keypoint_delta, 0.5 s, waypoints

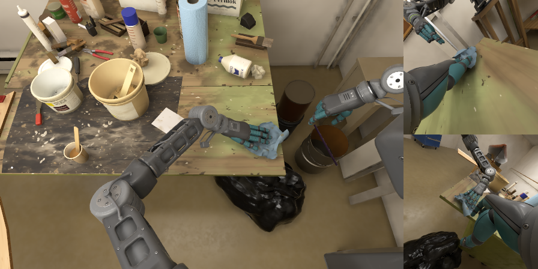R 374 692 394, -9 100 0, -99 -9 -5, 43, tips 15 7 125, 15 86 125, 6 44 74, -10 40 66. L 117 816 385, 17 98 10, -98 16 9, 29, tips 56 -104 74, 27 -143 97, 6 -154 102, -18 -147 96. Base. Camera 1587, -3 89 46, 100 4 0

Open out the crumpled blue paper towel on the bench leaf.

R499501499496499500505500500t500501500i500500500m500500500r500500500 L455507492504498496476506498t500500500i500500500m504521518r500500500 B500500500
